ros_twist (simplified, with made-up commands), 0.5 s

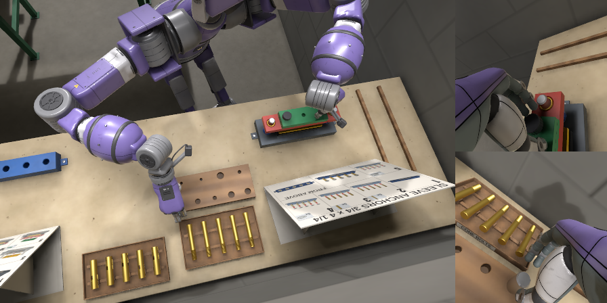R 504 -372 80, 0 0 -100, 94 -35 0, 41, tips 15 19 124, 24 75 125, 6 75 125, -10 40 66. L 520 172 136, 0 0 -100, 17 -99 0, 42, tips 15 -18 124, 24 -75 125, 7 -75 125, -10 -40 66. Base. Camera 657 -340 920, -23 21 -95, 56 82 4

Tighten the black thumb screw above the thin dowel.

right_twist: {linear: {x: 0.000, y: 0.000, z: 0.000}, angular: {x: 0.00, y: 0.00, z: 0.00}}
right_gripper: {position: 0.042}
right_thumb: {thumb_x: 0.000, thumb_y: 0.000, thumb_z: 0.000}
right_index: {index_x: 0.000, index_y: 0.000, index_z: 0.000}
right_middle: {middle_x: 0.000, middle_y: 0.000, middle_z: 0.000}
right_ring: {ring_x: 0.000, ring_y: 0.000, ring_z: 0.000}
left_twist: {linear: {x: 0.000, y: 0.000, z: 0.001}, angular: {x: 0.00, y: 0.00, z: 0.01}}
left_gripper: {position: 0.032}
left_thumb: {thumb_x: 0.000, thumb_y: -0.011, thumb_z: 0.000}
left_index: {index_x: 0.000, index_y: 0.008, index_z: 0.000}
left_middle: {middle_x: 0.000, middle_y: 0.010, middle_z: 0.000}
left_ring: {ring_x: 0.000, ring_y: 0.000, ring_z: 0.000}
cmd_vel: {linear: {x: 0.000, y: 0.000}, angular: {z: 0.000}}
